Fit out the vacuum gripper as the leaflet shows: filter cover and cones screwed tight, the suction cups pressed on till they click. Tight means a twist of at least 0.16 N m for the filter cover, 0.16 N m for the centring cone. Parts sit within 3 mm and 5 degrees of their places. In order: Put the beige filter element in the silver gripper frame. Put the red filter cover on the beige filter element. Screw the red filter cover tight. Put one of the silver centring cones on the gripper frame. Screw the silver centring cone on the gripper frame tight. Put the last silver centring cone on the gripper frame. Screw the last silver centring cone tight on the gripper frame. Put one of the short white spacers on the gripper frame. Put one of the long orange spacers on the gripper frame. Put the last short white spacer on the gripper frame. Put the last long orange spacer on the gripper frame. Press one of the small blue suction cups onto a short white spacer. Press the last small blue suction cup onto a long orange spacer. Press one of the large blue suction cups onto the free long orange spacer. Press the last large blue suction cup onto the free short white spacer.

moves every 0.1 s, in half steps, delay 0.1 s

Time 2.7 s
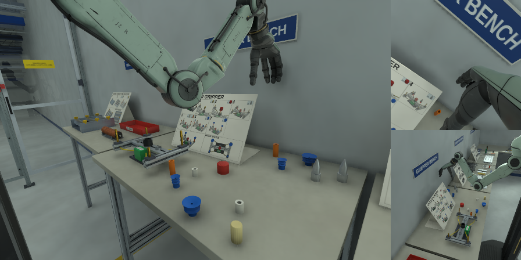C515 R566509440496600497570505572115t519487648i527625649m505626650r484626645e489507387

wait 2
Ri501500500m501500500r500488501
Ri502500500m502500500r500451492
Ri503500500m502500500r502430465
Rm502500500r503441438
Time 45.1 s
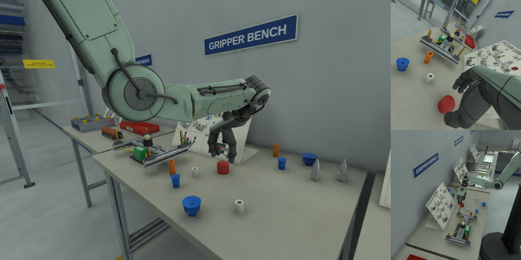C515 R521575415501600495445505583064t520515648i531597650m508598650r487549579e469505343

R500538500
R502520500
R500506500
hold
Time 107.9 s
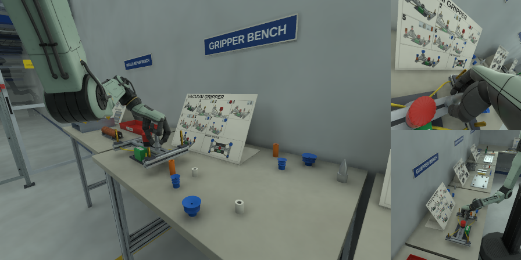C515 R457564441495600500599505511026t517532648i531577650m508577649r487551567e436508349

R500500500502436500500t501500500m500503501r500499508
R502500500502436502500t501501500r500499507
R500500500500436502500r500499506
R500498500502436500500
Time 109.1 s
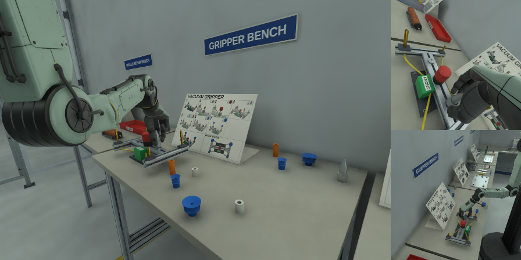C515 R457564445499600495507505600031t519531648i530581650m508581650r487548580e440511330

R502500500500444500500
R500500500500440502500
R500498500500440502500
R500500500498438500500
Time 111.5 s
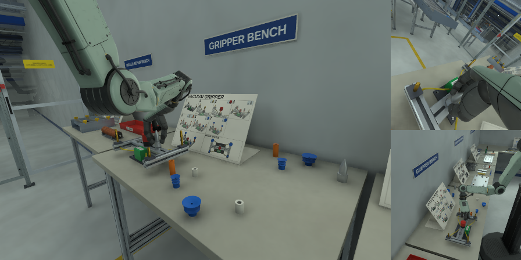C515 R455564446504600496411505545018t518537648i530574649m508573649r487549577e451506353

R498500500502564500500i498485495m500488495r500500497
R498500500502564500500t505526491i498486496r500500497
R498500502502566500500t505524492i498487496m500489496r500500497
R498500502500566500500t505522493i498489496m499490496r500501497
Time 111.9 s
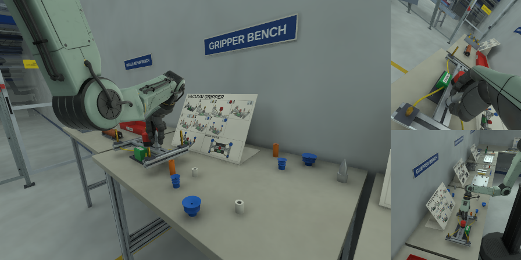C515 R456564446501600495443505582017t518537648i531574650m508573649r487549573e445510340

R498500500500562498500t504519494i499491497m499492497r500501497
R498500500502560498500t503515496i499493498m500494498r500501497
R498500502502556500500t503514496m500495498r500501497
R498500502502554500500t503513496m500496498
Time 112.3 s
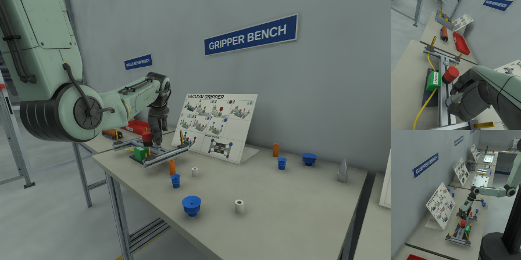C515 R457564445499600495487505599018t518537648i531574650m508572649r487550569e441511331

R498500502500554498500i499494498r500502499
R498500502500554498500t504513497
R498500502500554500500t504516496i498493498m500495498
R498500502500556500500t504518495i498492497m500494498
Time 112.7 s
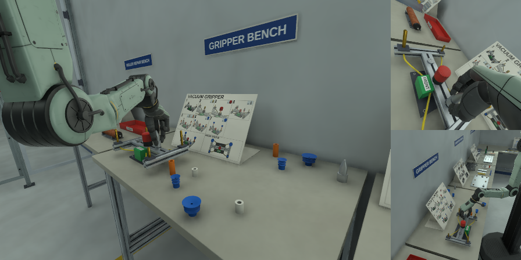C515 R458564444497600495528505596018t518536648i531574650m507572649r487552568e440511329

R498500502500556498500i498491497
R498500502500558498500
R498500502500562498500
R500500502500564500500
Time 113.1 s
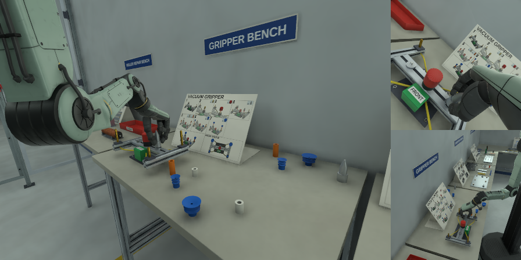C515 R458564443496600497567505574018t518537648i530574649m508572649r487552568e439511333

R500500502500564500500
R500500502500566498500
R500500502498566498500
R500500502498566500500
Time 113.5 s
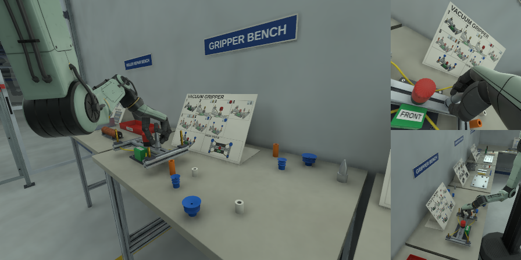C515 R457564441495600500594504534018t518536648i530574649m508572649r487552568e436509345

R500500502498566500500
R500500502498564500500
R500500502498564500500
R502500502498546500500
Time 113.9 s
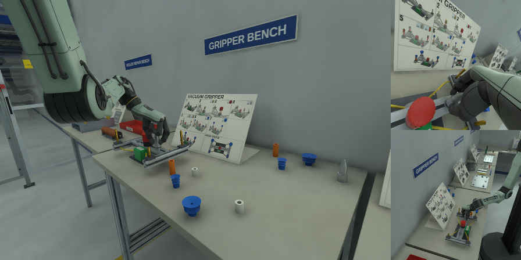C515 R456564441495600503599505485018t518537648i530574649m508572649r487552568e434505360

hold
R502498502t506517495m500495498
hold
Rt505515496i499492498
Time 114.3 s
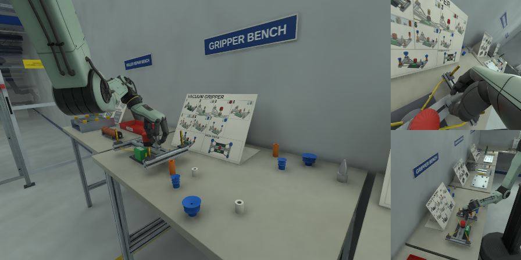C515 R456564441496600503596505471018t518536648i530574649m508572649r487552568e434504363

Rt502507498i499497499m500498499
Rt499500500i499500500m500501500
R502500502t499500500i500501500
R502500502500498500500t500499500m500501500
R500500500500478500500i500501500m500501500
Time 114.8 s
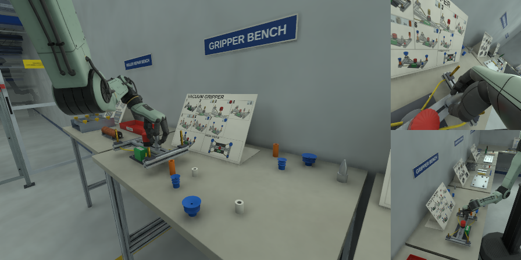C515 R456564441496600502596505471021t517534648i530575650m508574649r487552568e434504363

R500500500500452500500t501499500i500502500m500502500
R500500500500440500500t501497500i500504500m500504500
R500500498500436500500t500496500
R500502498502434500500t500498500
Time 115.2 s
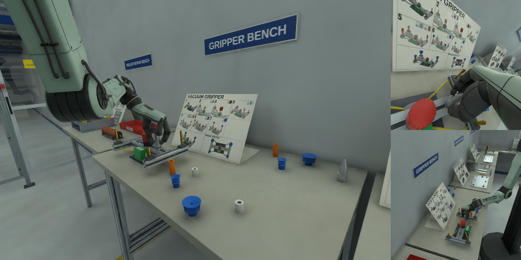C515 R457563441495600500600505507027t518532648i530578650m508577649r487552568e436508351

R500502498502434500500i500502500m500503500r500498505
R500500498502436500500t501501500r500499506
R500500500502436500500r500499506
R500500500500436500500i500501500m501501500r500499506
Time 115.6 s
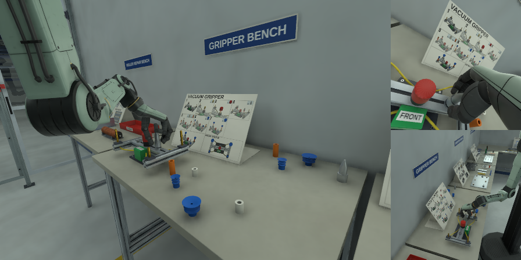C515 R457564442495600498584505554031t519531648i530580650m508580649r487550573e438511337

R500500500500436500500r500498505
R500500500502440502500r500498504
R500502498502444502500
R500502500502446502500r500500501
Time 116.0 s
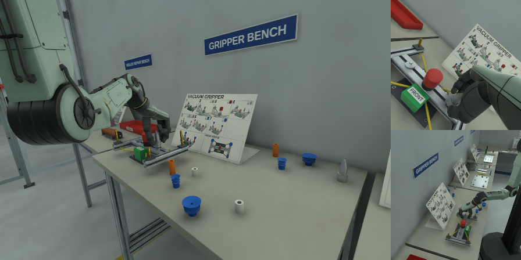C515 R458564444497600496550505587031t519531648i530581650m508581649r487548579e439511329

R500500500500446502500
R502500500500446500500
R502500500500446500500
R500500500500446502500
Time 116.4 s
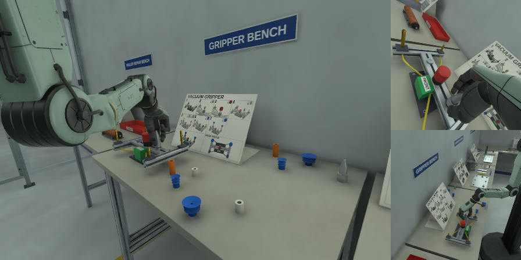C515 R457564445499600495504505600031t519531648i530581650m509581649r487548579e440511329

R500498500500446502500
R500500500500444500500
R500500502500440500500
R502502500498438502500
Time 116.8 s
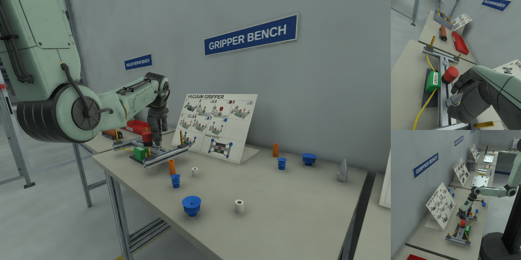C515 R457564446501600495467505594031t519531648i530581650m509581649r487548579e443511336

R502500500498436502500
R500500500498436500500
R500500500498436500500
R500500500498434500500
